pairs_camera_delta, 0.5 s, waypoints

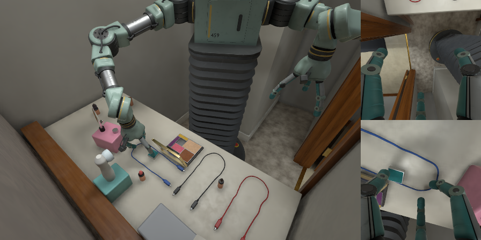R -173 103 793, 13 61 78, -73 -48 49, 74, tips 0 -78 146, 24 14 147, -24 15 146. L 409 -76 635, 3 73 68, -97 -13 18, 142, tips 0 82 147, 71 -41 147, -71 -41 147. Base. Camera 652, -3 -73 -68

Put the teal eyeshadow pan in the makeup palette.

R: position x=+5 y=+13 z=-4 rotation rx=+0.8 ry=-6.7 rz=-8.9 grip=+1 index index_x=-1 index_y=+0 index_z=+0 middle middle_x=+0 middle_y=+0 middle_z=+0 | L: position x=+0 y=+0 z=+0 rotation rx=+0.0 ry=+0.0 rz=+0.0 | base forward=+0 left=+0 turn_left=+0.0
